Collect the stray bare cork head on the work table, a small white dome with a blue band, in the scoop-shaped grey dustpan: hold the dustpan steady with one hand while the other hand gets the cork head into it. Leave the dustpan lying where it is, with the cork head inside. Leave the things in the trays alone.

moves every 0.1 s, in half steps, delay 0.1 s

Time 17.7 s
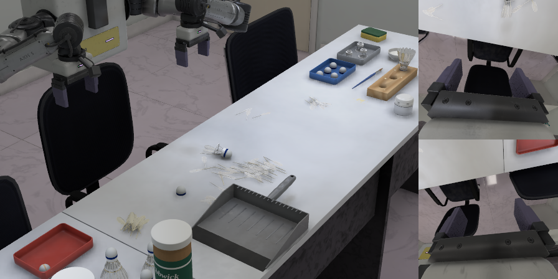C529 R406691657500600500439500421094e332680657 L479703746500600500439500421094e514692811

hold
B504500498
B513500492
B527500483
B540500475
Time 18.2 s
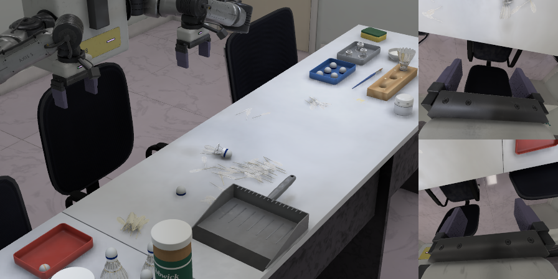C529 R406691655500600500438500422094e333680656 L481704743500600500438500422094e516692809

B550501469
B557503464
B562504461
B563506460
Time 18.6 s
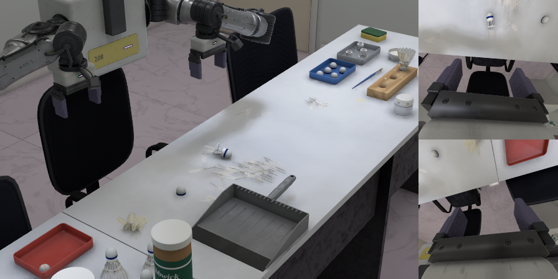C529 R410691640500600500430500428094e336680649 L493704720500600500430500428094e532692785

B560508462
B554508465
B545508471
B535508477
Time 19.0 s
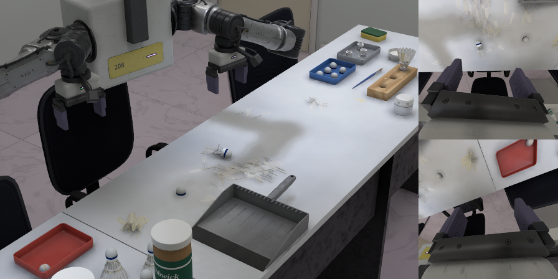C529 R414690624500600500423500436094e341680641 L505703694500600500423500436094e551692753

B523506485
B510502493
hold
hold
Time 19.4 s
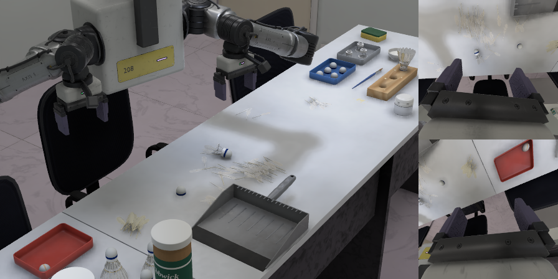C529 R415690619500600500421500439094e344680638 L510703685500600500420500439094e559692740

hold
hold
hold
hold
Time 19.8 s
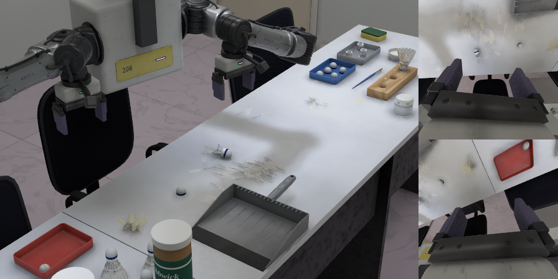C529 R415691620500600500421500439094e343680639 L509703686500600500421500439094e559692741

hold
hold
hold
R509510507500500500468 L505506495500506500461
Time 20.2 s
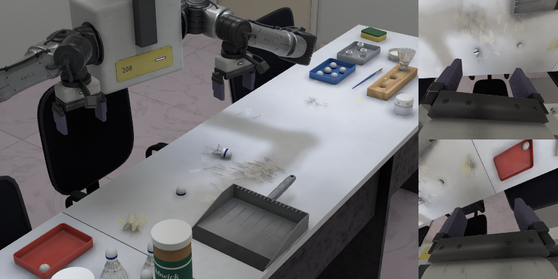C529 R415691620500600500421500439094e344680638 L509703686500600500421500439094e559692740

R518522515e500494500 L509514491500512500500e505492507
R530538528e504496497 L516522486500522500500e510482513
R539548535 L525526480500530500500e513478516
R547558542 L530536473500534500500e510478513
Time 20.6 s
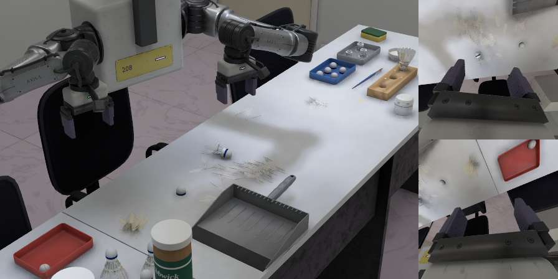C529 R419696624500600500421500439092e344680638 L511707684500600500414500450080e560690742

R551560545e528518486 L534540469500536500500e510472513
R551562547 L537544466500536500500e508472511
R551562545 L539542466498536500500
R551566545 L540544468498536500500e500508502
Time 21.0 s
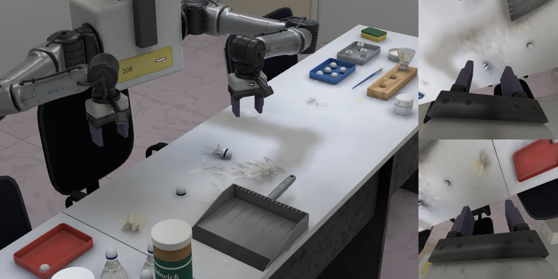C529 R430710633499600500421499439062e350683635 L519716677500600501403500474055e562685744

R551564547 L538546468500536500500e497514496
R551562547 L538546468500536500500
R551562547 L538546468500536500500
R551560545 L535542466498536500500
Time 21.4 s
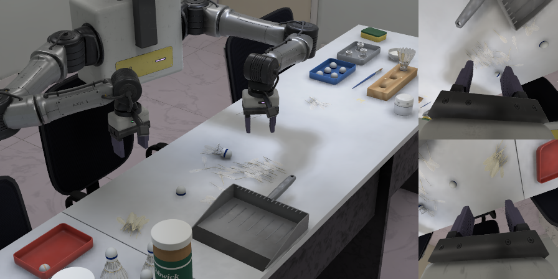C529 R441723643499600500421499439062e360689632 L527726670499600501400499501055e561688744

R551562545 L535546466498536498500
R553562545 L537546466498538498500
R553562547 L538546468500538500500
R553562547 L538544468500536500500
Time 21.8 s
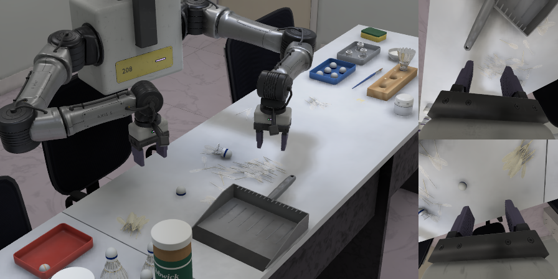C529 R453737653499600500421500439062e373697629 L535735663500600500404500528055e559692741

R551560547 L535542466500536498500
R549558543 L530538471498536498500
R544554540 L523532478498532500500
R535540531 L518522485500524500500
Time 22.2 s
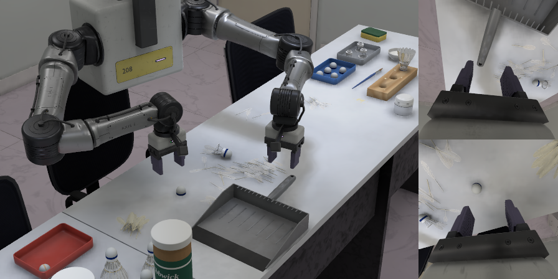C529 R463750663499600500421500439062e387706630 L542744656500600500415500553055e556696737

R524528523 L514516488500516500500
R512514510 L505508491500508500500
R502504502
L500500500
